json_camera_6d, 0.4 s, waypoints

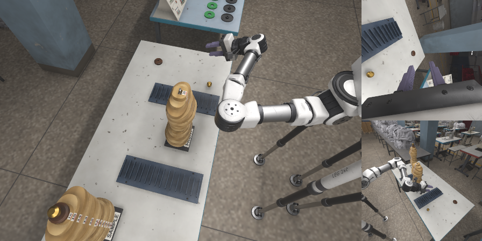R 139 -332 1015, -78 -10 62, -44 -61 -66, 36. Base. Camera 1057, 1 -48 -88
{"arm": {"position": [0.139, -0.332, 1.015], "rotation": [-0.447, 0.783, -0.432, -0.438, -0.613, -0.658], "gripper": 0.036}, "base": [0.000, 0.000, 0.000]}

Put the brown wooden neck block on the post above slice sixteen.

{"arm": {"position": [0.139, -0.331, 1.015], "rotation": [-0.447, 0.784, -0.432, -0.438, -0.612, -0.658], "gripper": 0.036}, "base": [0.020, -0.074, 0.000]}
